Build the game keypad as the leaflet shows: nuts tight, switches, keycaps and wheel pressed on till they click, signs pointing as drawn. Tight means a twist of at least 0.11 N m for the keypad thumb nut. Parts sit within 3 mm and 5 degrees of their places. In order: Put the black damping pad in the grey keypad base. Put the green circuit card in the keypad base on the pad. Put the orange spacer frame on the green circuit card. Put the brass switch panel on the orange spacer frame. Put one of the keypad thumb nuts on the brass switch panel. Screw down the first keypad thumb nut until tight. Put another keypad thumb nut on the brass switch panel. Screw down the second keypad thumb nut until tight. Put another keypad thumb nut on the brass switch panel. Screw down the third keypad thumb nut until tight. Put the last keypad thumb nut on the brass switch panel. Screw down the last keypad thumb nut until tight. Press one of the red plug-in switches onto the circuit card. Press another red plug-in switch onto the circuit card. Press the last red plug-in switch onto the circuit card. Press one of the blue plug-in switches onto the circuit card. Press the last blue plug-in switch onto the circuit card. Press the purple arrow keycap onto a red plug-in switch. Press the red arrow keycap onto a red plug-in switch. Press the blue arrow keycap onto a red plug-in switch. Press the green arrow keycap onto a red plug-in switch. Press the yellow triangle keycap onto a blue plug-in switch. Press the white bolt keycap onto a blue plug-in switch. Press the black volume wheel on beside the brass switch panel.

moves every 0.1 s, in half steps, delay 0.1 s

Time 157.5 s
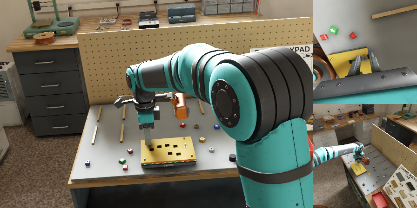C530 R487666469500600500477500597023

R502496499501418502500
R502496499500446500500
hold
hold
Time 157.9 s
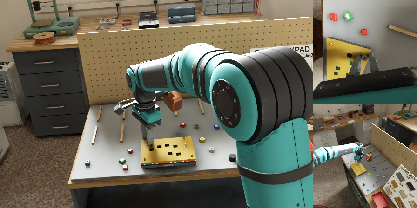C530 R487666469500600500445500583023

R500496497500496500503
hold
R502496499500500500497
hold
R500498500
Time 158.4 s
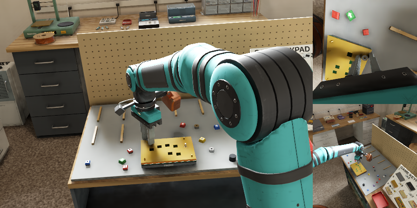C530 R487666469500600500442500581026

hold
hold
R500498497501500502497
R500498497501500502497
R500496497500500500497
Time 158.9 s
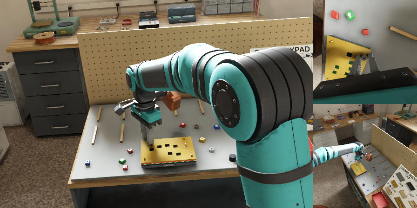C530 R487666469500600500442500582020

R502496499500500500497
R500498500500500500497
R500498500500500500497
hold
R500498500500500500497
hold
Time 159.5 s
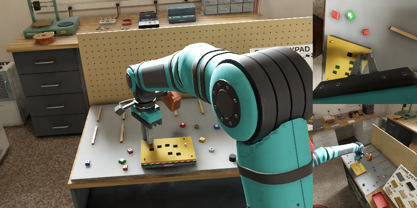C530 R487666469500600499442500581017

R500498500501500502497
hold
hold
R500498500502500499500
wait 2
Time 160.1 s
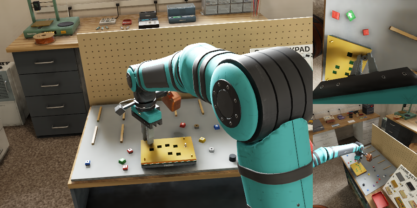C530 R487666469499600500442500581017

hold
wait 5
R500498500500540500500
R500496500500572500500
R500496500501574502500
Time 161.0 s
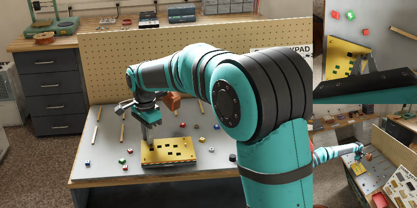C530 R487666469500600500448500586017

hold
hold
R500498500500508500500
hold
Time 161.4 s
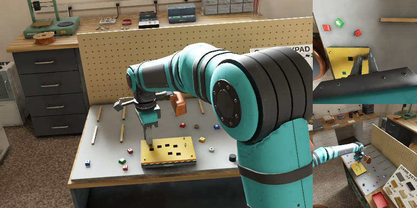C530 R487666468499600500472500596017

hold
hold
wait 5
R499498498500538500500
R499498498500572500500
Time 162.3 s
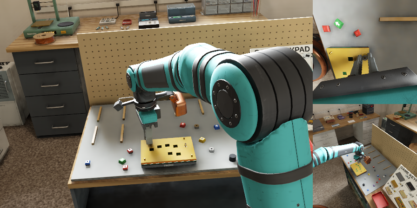C530 R487666468500600500474500596017

R499498498500574500500
hold
R500496500500522500497
hold
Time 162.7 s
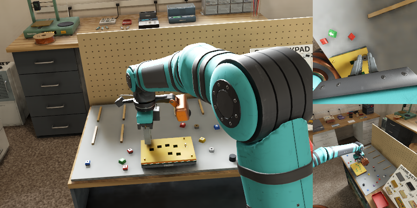C530 R487666468500600500506500600016

R500496500500502500497
hold
hold
R500496500500500500497
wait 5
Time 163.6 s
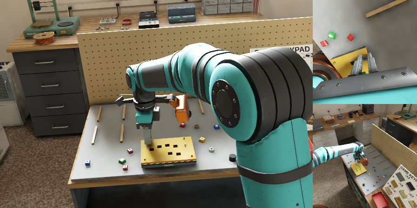C530 R487666468500600499508501600016

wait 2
R500498500503538500500
R500498500503572500500
R500498500503572500500
R502498499500550500500
hold
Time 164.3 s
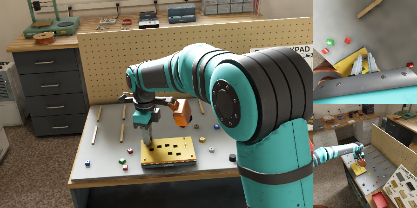C530 R487666468500600501536500593017

hold
hold
hold
hold
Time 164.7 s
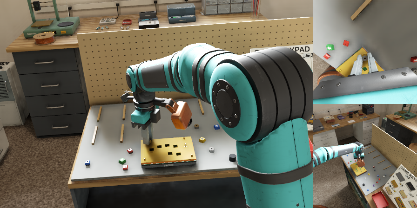C530 R487666468500600500542500591017

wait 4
R502498499500538500500
R502498499500572500500
R500498497500572500500
R499498498500548500500
hold
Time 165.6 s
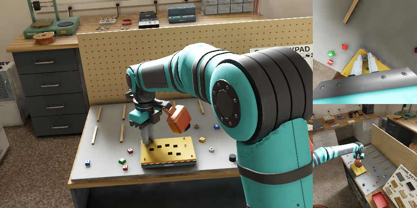C530 R487666468500600500566500575017

hold
hold
hold
hold
hold
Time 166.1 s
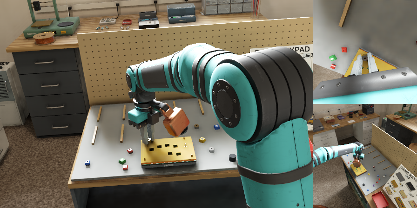C530 R487666468500600500570500571017

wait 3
R502496499500504500500
R502496499500506500500
R500498497500508500500
R500498497500508500500
R500498497500508500500
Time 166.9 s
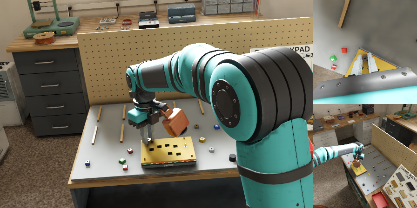C530 R487666468500600500573500569017

R500498497500508500500
hold
R500498497500504500500
R500498497500504500500
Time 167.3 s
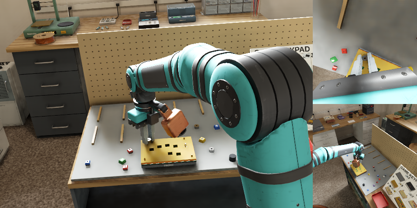C530 R487666468500600500575500566017

hold
R500496497500504500500
hold
hold
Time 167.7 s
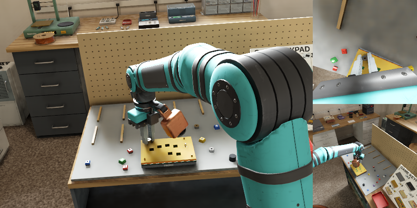C530 R487666468500600500576500565017

R500496497500502500500
hold
hold
hold
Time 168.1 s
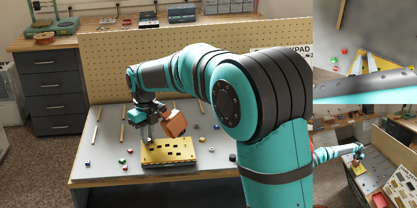C530 R487666468500600500577500564016

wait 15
R500496497500502500500
R500496497500506500500
R500498497500508500500
R500498500500508500500
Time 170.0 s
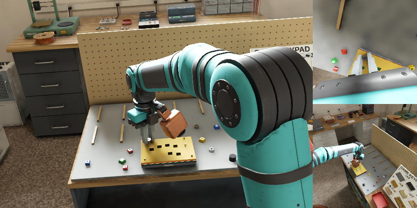C530 R487666468500600500578500562016

R500498500500508500500
hold
R500498500501506502500
R500498500501506502500
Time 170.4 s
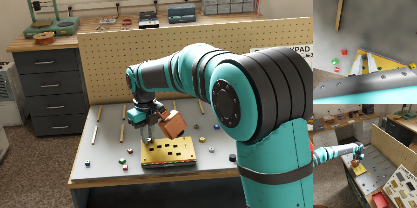C530 R487666468500600500580500559016

hold
R500498500500504500500
R500498500500504500500
hold
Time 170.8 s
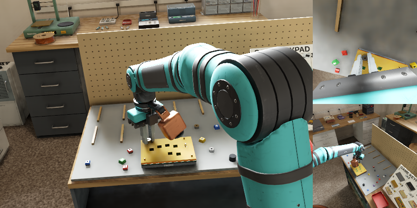C530 R487666468500600500582500557016

hold
R500498500500502500500
hold
hold
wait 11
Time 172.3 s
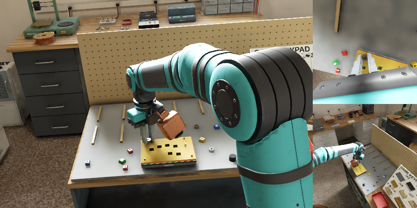C530 R487666468500600500583500556016

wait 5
R502498499501500502512
hold
hold
hold
hold
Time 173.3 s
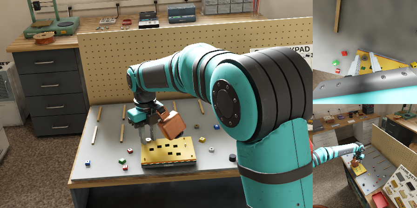C530 R487666468499600500583501556028

hold
R499496498500494500500
R500494497500486500500
R499488498502472499500
R499484498502462499500
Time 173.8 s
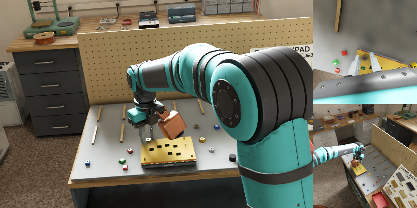C530 R487666468499600500580501560028

R499480498502454499500
R500480497500450500500
R500480497500448500500
R502482499500448500505
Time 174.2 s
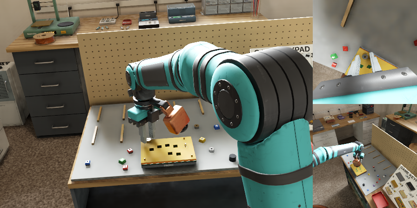C530 R487663468500600500564500577028

R499484498500448500500
R499486498500446500497
R500488497500446500500
R500490497500446500500
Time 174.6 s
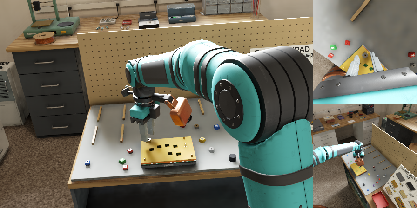C530 R487661468500600500540500592030

R503492498500448500500
R503494500500448500500
R504496499500448500500
R504498502503446500500
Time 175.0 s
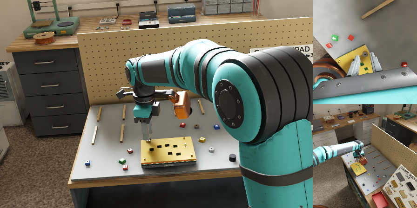C530 R487661468500600500513500599030

R507498503503446500500
R509498506503446500500
R509496506500448500500
R512496506500448500500
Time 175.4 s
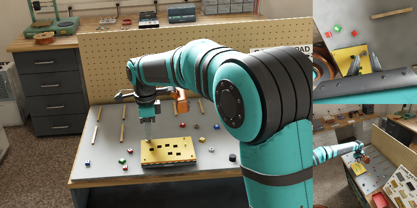C530 R488661469499600500484500599030

R512496506500448500500
R516496508500448500500
R516498508500448500500
R515498511500448500500
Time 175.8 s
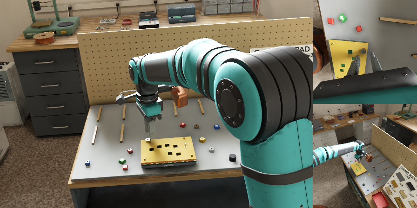C530 R490660470499600500457500590030

R515500511500446500500
R517500510500446500500
R519500509502446499500
R519500509503448500500
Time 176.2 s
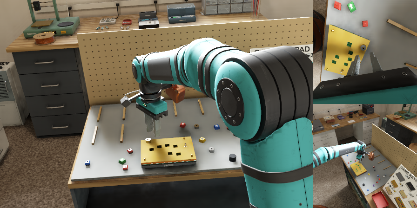C530 R492661472500600499436500577030

R520498511503448500500
R521498512501448502500
R523498511500446500500
R521498509500446500500
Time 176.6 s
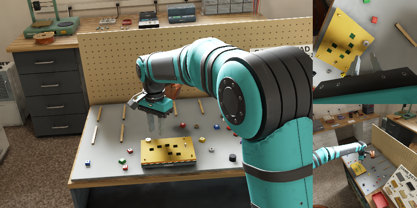C530 R495661474499600500415499553030

R523496508500446500500
R524496510500448500500
R525496512500448500500
R525498514500448500500
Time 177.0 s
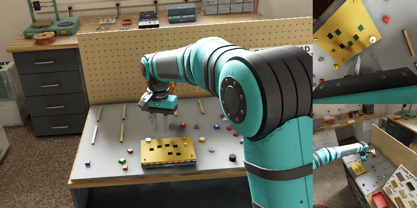C530 R499661476499600500404500526030

R524498517500446500500
R524498517500446500500
R524498517501446502500
R525500514503448500500
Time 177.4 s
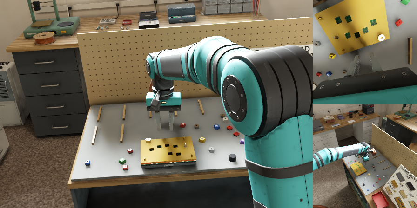C530 R503661479500600499400500498030

R526500516503448500500
R528500515502448499500
R527500518500448500500
R526500516500446500500
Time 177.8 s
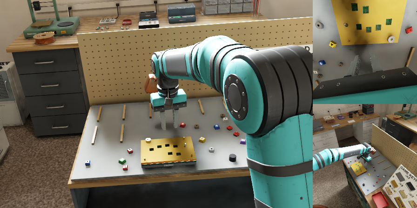C530 R506661482500600500405500470030

R525500514500446500500
R524498513500446500500
R524498513500448500500
R526498513500448500500
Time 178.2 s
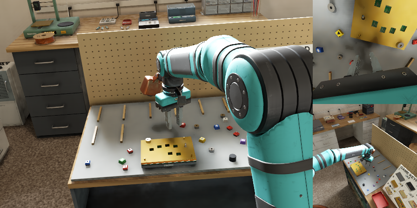C530 R510662484499600500417499444030

R525498514500448500500
R524498513500448500500
R522498514500446500500
R522498514502446499500
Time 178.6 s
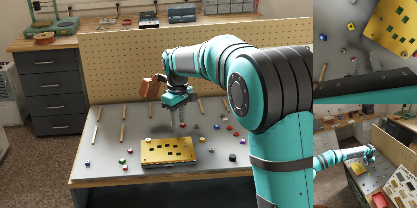C530 R514662486499600500436499424030

R524498513502446499500
R523498511500448500500
R521498509500448500500
R520498511500448500500
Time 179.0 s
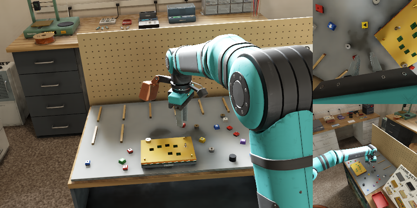C530 R517662488500600500457500410030

R519500509500446500500
R517500510500446500500
R514500510500448500500
R514498510500448500500
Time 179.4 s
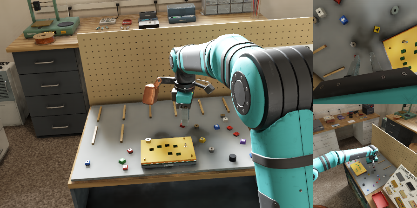C530 R520662490500600500488500401030

R514498510500448500500
R516498508500446500500
R516500508500446500500
R515502507502446499500
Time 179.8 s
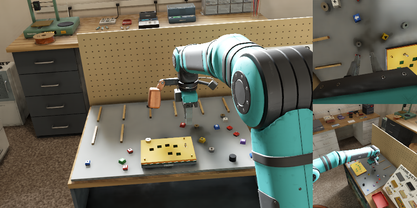C530 R522662492500600500516500401030

R513504505502448499500
R513504505502448499500
R513504505500448500500
R512504504500448500500
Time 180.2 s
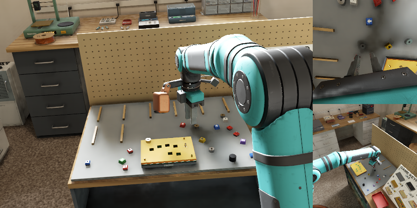C530 R524663493500600500540500408030

R511506505500448500500
R510506503500446500500
R510508503500446500500
R510506503500450500500
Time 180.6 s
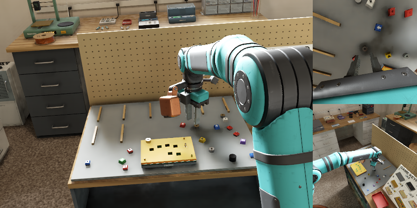C530 R526665494500600500567500425030

R508504501500464500500
hold
hold
hold
